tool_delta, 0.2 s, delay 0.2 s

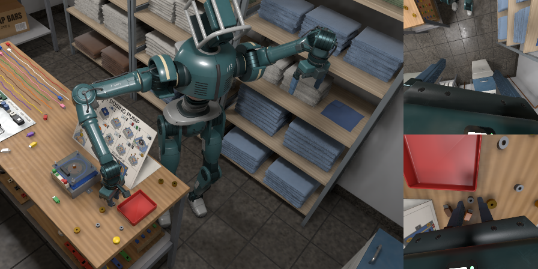R -208 1312 824, -1 100 0, -43 0 -90, 32. L 497 815 1064, 0 100 0, 91 0 41, 110. Base. Camera 2206, 9 72 69, 99 -12 0

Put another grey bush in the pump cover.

R500500518 L500500500 B500500500
